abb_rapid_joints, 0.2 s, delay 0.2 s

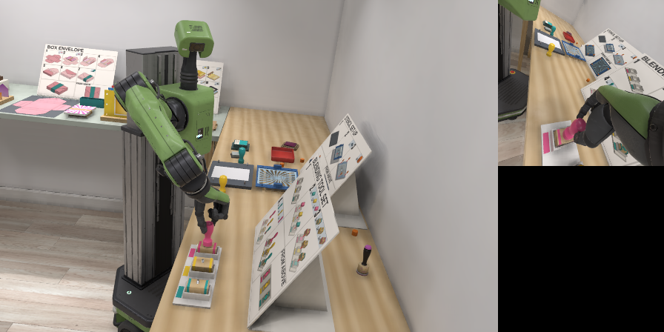R joints -40 133 71 74 68, 492 -401 97, 0 0 -100, 14 99 0, 11, tips 10 28 125, 20 65 125, 7 43 72, -10 41 64. Torso joints 515. Base. Camera 1075 -1162 675, -49 78 -39, 82 56 10
MoveAbsJ [-39.9,132.8,71.1,73.5,68.4], vmax, fine, tool0;
g_MoveTo 11.4;
Set_thumb [10.3,27.7,124.7];
Set_index [19.6,64.8,125.0];
Set_middle [6.7,43.4,71.9];
Set_ring [-10.0,40.6,63.6];
Set_torso [514.7];
Set_base [0.0,0.0,0.0];

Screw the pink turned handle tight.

g_MoveTo 15.3;
Set_thumb [17.2,23.7,124.5];
Set_index [14.3,69.9,125.3];
Set_middle [6.7,43.4,72.0];
Set_ring [-9.9,40.6,63.7];
